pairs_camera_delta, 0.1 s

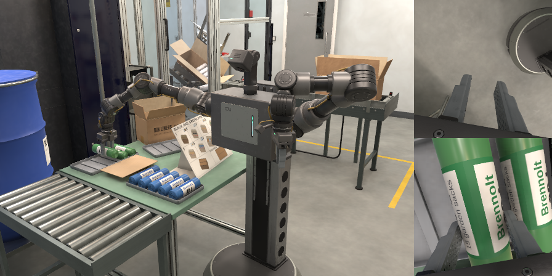R -580 76 2142, -7 92 38, 59 -27 76, 53. L 259 86 1296, 2 95 32, -4 -32 95, 30. Base. Camera 826, -2 -95 -32

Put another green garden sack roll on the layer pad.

R: position x=+12 y=-54 z=+0 rotation rx=+0.0 ry=+0.9 rz=+0.3 grip=-10 | L: position x=+1 y=+0 z=+0 rotation rx=+0.0 ry=+0.0 rz=+0.1 | base forward=+0 left=+0 turn_left=+0.0
